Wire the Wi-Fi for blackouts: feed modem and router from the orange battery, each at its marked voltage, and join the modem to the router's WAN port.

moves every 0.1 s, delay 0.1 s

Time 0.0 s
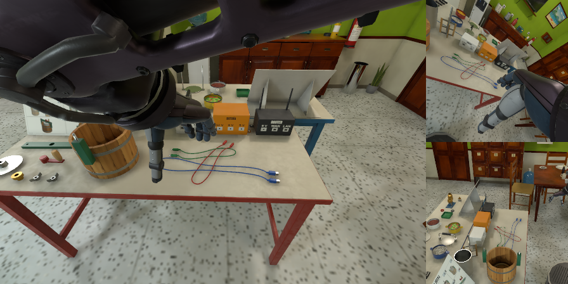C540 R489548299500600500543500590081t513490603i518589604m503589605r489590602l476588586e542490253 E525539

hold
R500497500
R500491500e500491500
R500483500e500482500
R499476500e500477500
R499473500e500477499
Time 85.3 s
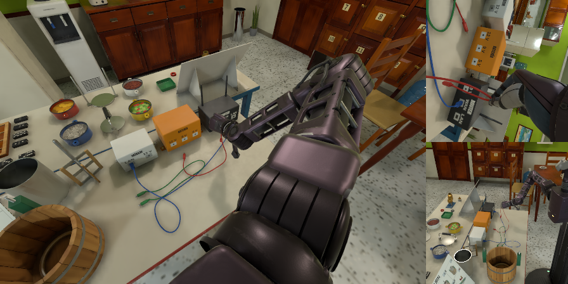C551 R511629376526554580405501530000t513533606i514545606m506538553r491535547l481535543e566553328 E448551

hold
hold
hold
hold
hold
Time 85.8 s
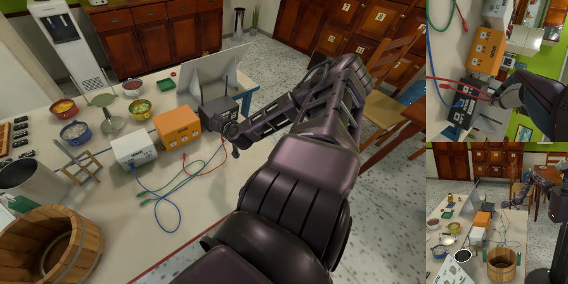C551 R511629376526554580405501530000t513533606i514545606m506538553r491535547l481535543e566553328 E448551

hold
hold
hold
hold
hold
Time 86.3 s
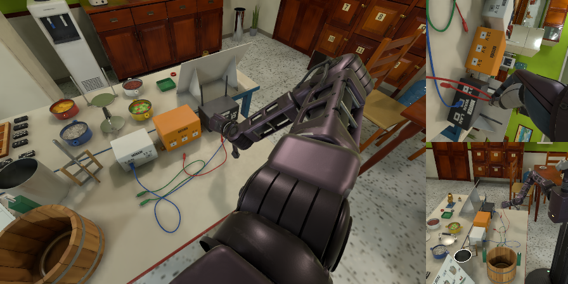C551 R511629376526554580405501530000t513533606i514545606m506538553r491535547l481535543e566553328 E448551

hold
hold
hold
hold
hold
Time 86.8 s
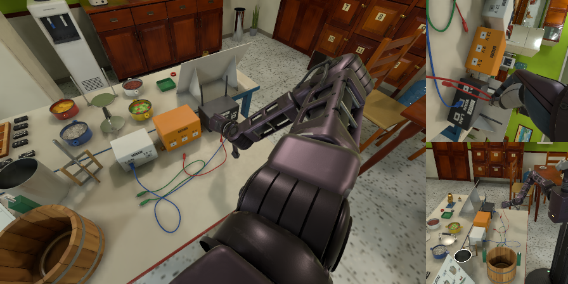C551 R511629376526554580405501530000t513533606i514545606m506538553r491535547l481535543e566553328 E448551

hold
hold
hold
hold
hold
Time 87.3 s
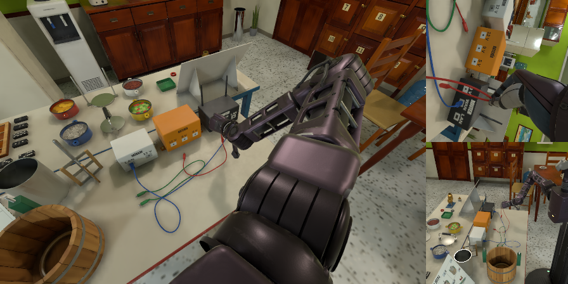C551 R511629376526554580405501530000t513533606i514545606m506538553r491535547l481535543e566553328 E448551

hold
hold
hold
hold
hold
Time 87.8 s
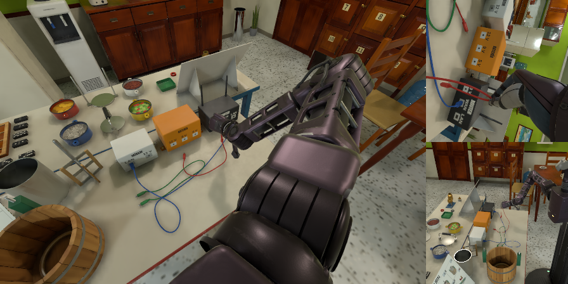C551 R511629376526554580405501530000t513533606i514545606m506538553r491535547l481535543e566553328 E448551

hold
hold
hold
hold
Ri502488496
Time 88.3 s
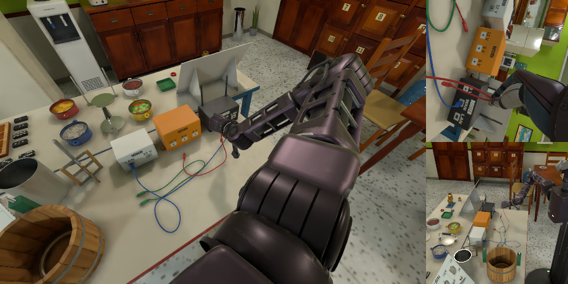C551 R511629376526554580405501530000t513533606i514545606m506538553r491535547l481535543e566553328 E448551

hold
hold
R501499498
R504498497
R510497496
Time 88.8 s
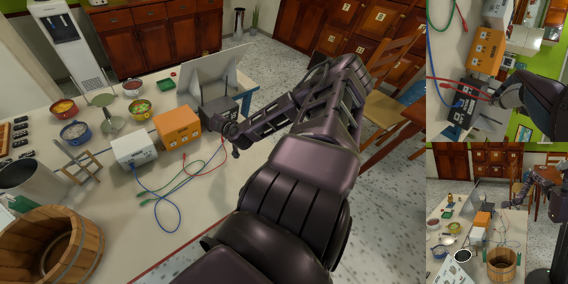C551 R511629376526554580405501530000t513533606i514545606m506538553r491535547l481535543e566553328 E448551

R514497495
R518497493499500501500
R520498492
R521499491498501501500
R520502492497501500500
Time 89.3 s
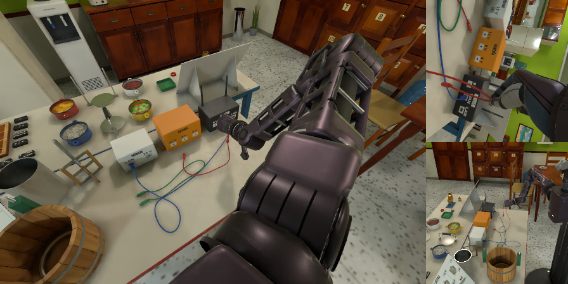C551 R519628373525555580405500530000t513533606i514545606m506538553r491535547l481535543e564544329 E448551

R519504492497501500500
R517505493498501501500
R513507493498501501500
R509509494497501501500
R505512494497501500500
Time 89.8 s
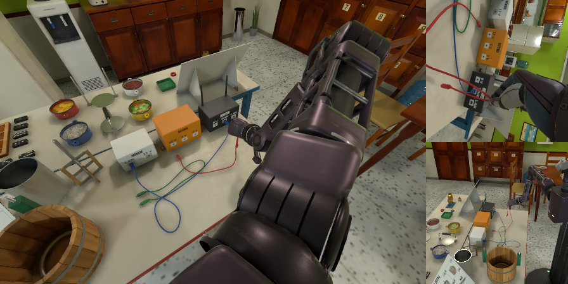C551 R528631370525559577405500531000t513533606i514545606m506538553r491535547l481535543e563540328 E448551

R501513493497501500500
R498514491497501501500
R495515489497501501500
R493515486497501501500
R492514483497501501500
